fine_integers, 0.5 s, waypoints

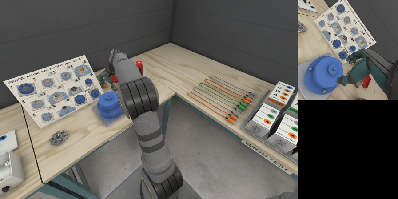R 572 -102 208, 0 -1 -100, 97 26 -1, 54, tips 13 6 105, 20 73 106, 5 72 105. Base. Camera 0 105 669, 52 -47 -71, -67 -75 0
57192,-10219,20800,-19101,-24933,110,5394,1294,593,10451,1984,7258,10559,508,7235,10513,0,0,0

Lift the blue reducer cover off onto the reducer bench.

58797,-8902,15723,-22274,-22173,11,5443,1308,523,10448,1984,7295,10557,507,7256,10516,-23,24,0
